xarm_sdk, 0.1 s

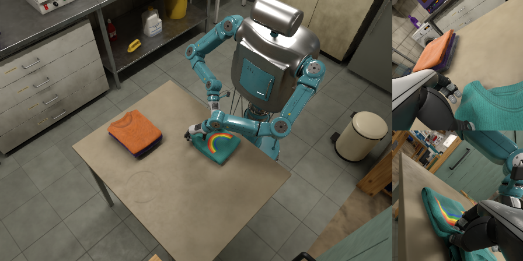R 405 -23 24, 27 26 -93, 65 66 37, 0, tips 16 47 123, 21 63 125, 5 62 124. L 541 -34 42, -4 4 -100, -61 79 6, 50, tips 15 -14 124, 21 -80 125, 5 -77 125. Base. Camera 1200 565 1381, -42 -39 -82, -70 71 2
right.set_servo_cartesian([404.7, -22.8, 23.5, 158.0, 0.2, 135.3])
right.set_gripper_position(1)
right.move_thumb(15.8, 47.4, 123.1)
right.move_index(20.5, 63.2, 124.7)
right.move_middle(4.8, 61.9, 124.4)
left.set_servo_cartesian([540.5, -33.7, 41.6, 176.6, -0.6, -142.3])
left.set_gripper_position(445)
left.move_thumb(15.2, -13.6, 124.4)
left.move_index(21.1, -80.4, 125.0)
left.move_middle(4.6, -77.2, 125.0)
base.move(0.0, 0.0, 0.0)

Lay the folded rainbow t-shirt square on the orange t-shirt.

right.set_servo_cartesian([404.8, -22.8, 23.4, 158.0, 0.2, 135.3])
right.set_gripper_position(5)
right.move_thumb(18.8, 73.2, 108.8)
right.move_index(20.0, 45.2, 118.1)
right.move_middle(4.9, 54.5, 121.7)
left.set_servo_cartesian([542.4, -32.4, 47.5, 176.1, -0.4, -136.1])
left.set_gripper_position(446)
left.move_thumb(15.3, -13.7, 124.3)
left.move_index(21.1, -79.7, 125.2)
left.move_middle(4.5, -79.5, 125.0)
